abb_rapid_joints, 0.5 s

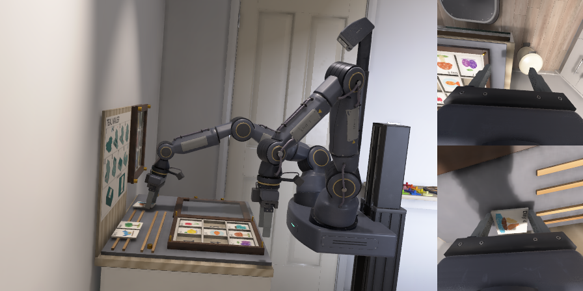R joints -14 74 -21 39 -2 59 15, 717 -131 875, 20 -2 -98, 13 99 0, 76. L joints -10 10 -41 118 -14 45 -21, 331 382 959, 1 -1 -100, -1 100 -1, 81. Torso joints 537. Base. Camera 521 1636 1332, -3 -99 -11, -100 2 8
T_ROB_R: MoveAbsJ [-13.5,74.5,-21.5,38.6,-2.4,58.9,15.4], vmax, fine, tool0;
T_ROB_R: g_MoveTo 75.7;
T_ROB_L: MoveAbsJ [-9.6,10.4,-40.9,117.8,-14.1,44.7,-20.6], vmax, fine, tool0;
T_ROB_L: g_MoveTo 80.6;
Set_torso [537.0];
Set_base [0.0,0.0,0.0];

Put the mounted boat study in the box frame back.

T_ROB_R: MoveAbsJ [-19.3,68.8,-23.2,42.1,-2.3,63.5,23.6], vmax, fine, tool0;
T_ROB_R: g_MoveTo 71.6;
Set_base [-0.1,0.0,0.0];
